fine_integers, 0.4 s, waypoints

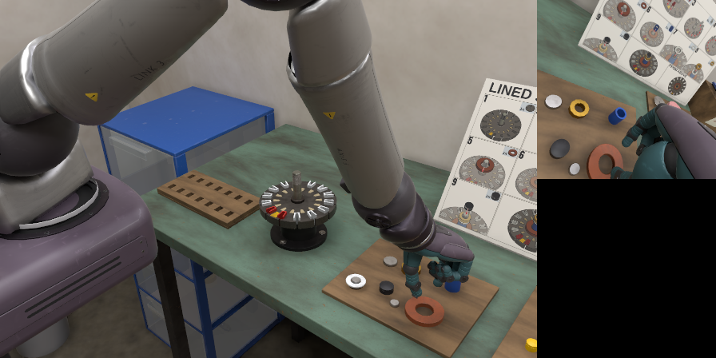R 455 -312 67, 0 0 -100, 94 -35 0, 15, tips 15 26 124, 15 69 125, 6 43 74, -10 40 66, -22 39 59. Base. Camera -128 -538 592, 64 60 -48, 66 -75 -6
45529,-31215,6721,25792,17907,76,1544,1488,2557,12398,1533,6881,12542,630,4322,7411,-1003,4036,6606,-2154,3904,5937,0,0,0

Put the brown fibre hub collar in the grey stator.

45648,-31752,5685,25767,17878,101,1546,1502,2487,12405,1525,6828,12534,607,4334,7388,-1005,4035,6608,-2080,3923,5890,4,4,0
